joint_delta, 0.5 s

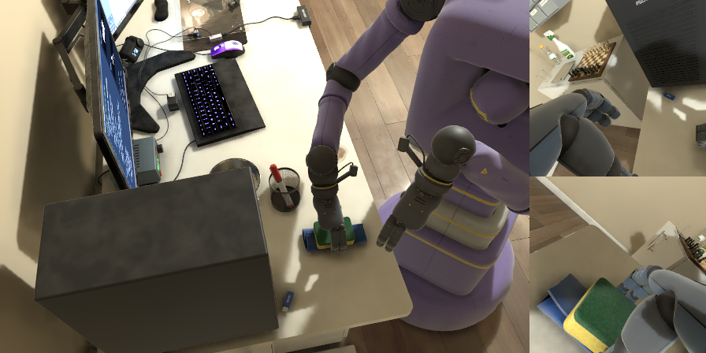R joints 15 31 -21 99 46 -61 -22, 464 -232 39, 0 1 -100, 75 66 0, 83, tips 17 -9 104, 26 90 107, 7 90 107. L joints 55 -13 -48 89 8 -107 54, 493 -84 267, -10 -9 -99, -99 0 10, 83, tips 17 11 104, 26 -92 107, 7 -92 107. Torso joints 363. Camera 982 3 1095, -44 -37 -82, -57 82 -7

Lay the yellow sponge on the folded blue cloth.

R504515525566509443533500t500500500i500500500m500500500
